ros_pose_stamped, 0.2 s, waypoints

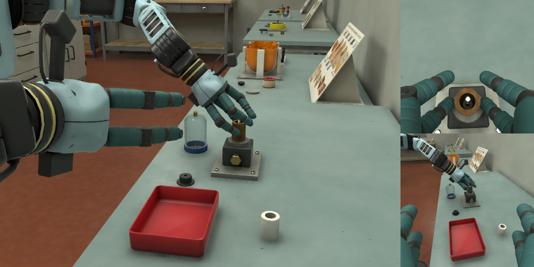R 572 -168 264, -2 97 -24, 100 2 -1, 112, tips 19 -66 131, 19 66 131, -19 66 131, -19 -66 131. L 584 279 106, 71 11 -70, 14 -99 -1, 28, tips 18 22 131, 19 -23 131, -19 -23 131, -19 23 131. Base. Camera 834 -560 410, -36 86 -35, 92 38 0
right_pose: {position: {x: 0.5724, y: -0.1676, z: 0.2636}, orientation: {x: -0.551, y: -0.561, z: -0.429, w: 0.444}}
right_gripper: {position: 0.1117}
right_thumb: {thumb_x: 0.0186, thumb_y: -0.0659, thumb_z: 0.1312}
right_index: {index_x: 0.0186, index_y: 0.0657, index_z: 0.1312}
right_middle: {middle_x: -0.0186, middle_y: 0.0657, middle_z: 0.1312}
right_ring: {ring_x: -0.0186, ring_y: -0.0657, ring_z: 0.1312}
left_pose: {position: {x: 0.5836, y: 0.2791, z: 0.1056}, orientation: {x: -0.918, y: -0.066, z: -0.389, w: 0.031}}
left_gripper: {position: 0.0282}
left_thumb: {thumb_x: 0.0185, thumb_y: 0.0218, thumb_z: 0.1310}
left_index: {index_x: 0.0186, index_y: -0.0227, index_z: 0.1313}
left_middle: {middle_x: -0.0186, middle_y: -0.0226, middle_z: 0.1312}
left_ring: {ring_x: -0.0186, ring_y: 0.0229, ring_z: 0.1312}
base: {forward: 0.0000, left: 0.0000, turn_left: 0.000}

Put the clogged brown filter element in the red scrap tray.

right_pose: {position: {x: 0.5725, y: -0.1676, z: 0.2635}, orientation: {x: -0.552, y: -0.561, z: -0.429, w: 0.444}}
left_pose: {position: {x: 0.5835, y: 0.2793, z: 0.1056}, orientation: {x: -0.918, y: -0.066, z: -0.389, w: 0.031}}
left_gripper: {position: 0.0222}
left_thumb: {thumb_x: 0.0185, thumb_y: 0.0188, thumb_z: 0.1295}
left_index: {index_x: 0.0186, index_y: -0.0167, index_z: 0.1293}
left_middle: {middle_x: -0.0186, middle_y: -0.0169, middle_z: 0.1293}
left_ring: {ring_x: -0.0186, ring_y: 0.0172, ring_z: 0.1292}
